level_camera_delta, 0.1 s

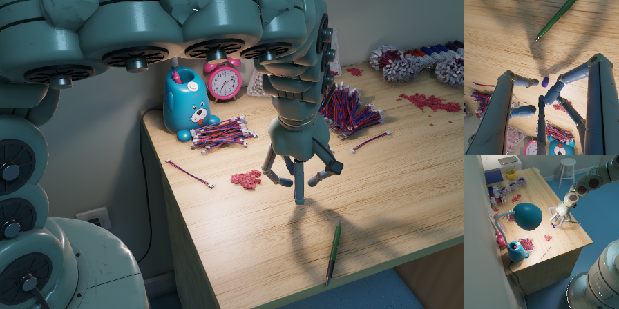R 124 585 640, 14 94 31, -92 0 40, 28, tips 0 -20 191, 15 -5 133, 12 16 192, -12 16 191, -15 -5 133. Camera 634, 0 63 77, 100 0 0

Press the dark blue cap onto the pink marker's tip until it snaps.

R500500500500500500501i500500499m501500500r500500500l500500499
